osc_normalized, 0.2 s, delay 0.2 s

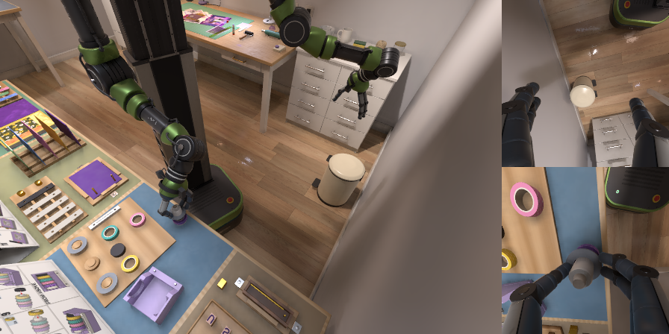R 428 -226 67, 3 -14 -99, -28 95 -14, 39, tips 0 -28 145, 12 27 146, -12 29 146. L 443 594 168, 0 0 -100, -100 0 0, 126, tips 0 75 145, 12 -74 147, -12 -74 147. Base. Camera 882 -278 761, -51 40 -76, 59 81 3

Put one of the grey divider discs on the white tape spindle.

[0.001, 0.000, -0.034, 0.000, 0.000, 0.000, 0.61, 0.000, 0.000, 0.000, 0.000, 0.000, 0.000, 0.000, 0.000, 0.000, 0.000, 0.000, 0.000, 0.000, 0.000, 0.000, -1.00, 0.000, 0.000, 0.000, 0.000, 0.000, 0.000, 0.000, 0.000, 0.000, 0.000, 0.000, 0.000]
